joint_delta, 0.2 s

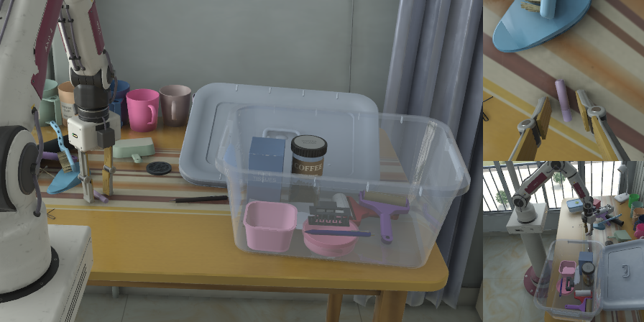R joints 5 45 109 0 26 128, 503 -45 22, 0 0 -100, 72 -69 0, 38. Camera -799 -334 779, 89 -2 -46, 0 -100 4

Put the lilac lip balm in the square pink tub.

R500503499500496501500
